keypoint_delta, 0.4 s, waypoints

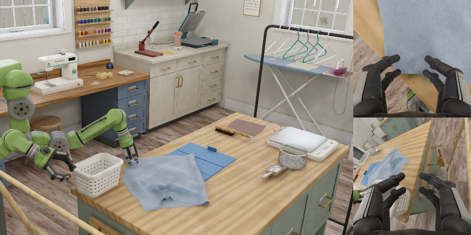R -403 839 1491, 85 53 -1, -31 48 -82, 28, tips 19 -22 146, 18 22 147, -18 22 147, -18 -22 147. L -180 986 1920, 34 94 4, 11 1 -99, 51, tips 18 34 146, 18 -34 147, -18 -34 147, -18 34 147. Camera 1924, 2 36 93, 100 -5 0

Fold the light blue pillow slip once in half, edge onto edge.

R500500500502498503499503496t500500500i500500500m500500500r500500500 L501514501500500503501501494t500501500i500500500m500500500r500500500
